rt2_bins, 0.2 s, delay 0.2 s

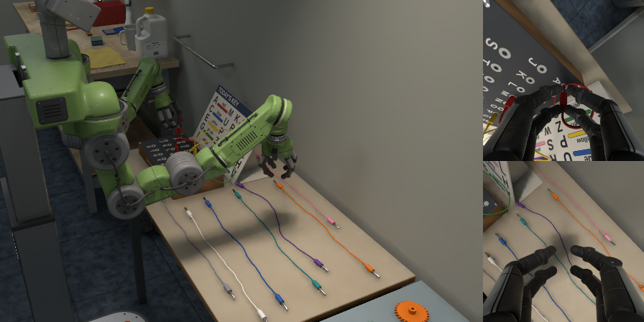R 606 -196 206, 22 25 -94, 75 -66 0, 21, tips 18 -18 147, 18 19 146, -18 18 147, -18 -19 146. L 508 455 103, 26 -27 -93, 71 71 0, 6, tips 18 13 146, 18 -9 148, -18 -9 146, -18 9 146. Base. Camera -167 -1425 1051, 40 77 -49, 89 -46 1

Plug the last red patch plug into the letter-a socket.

0 128 128 128 128 128 128 213 128 128 128 128 128 128 128 128 128 128 128 128 128 128 130 128 128 128 233 128 128 128 128 128 128 128 128 128 128 128 128 128 128 128
